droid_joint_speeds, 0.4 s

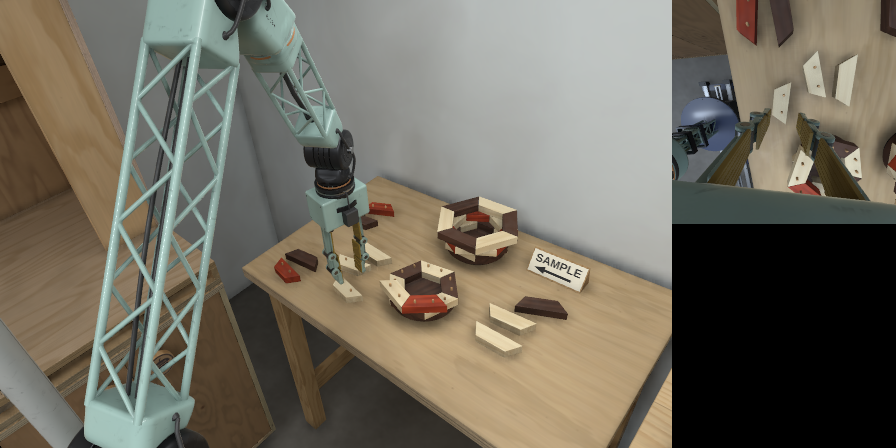R joints -22 34 118 -2 28 -54, 647 239 99, 0 -2 -100, 97 -23 0, 53. Torso joints 155. Base. Camera 44 -459 927, 52 62 -60, 70 -71 -13

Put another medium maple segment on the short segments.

[-0.07, 0.11, 0.01, -0.01, -0.11, 0.04, 0.70, 0.000, 0.000, 0.000, 0.000]
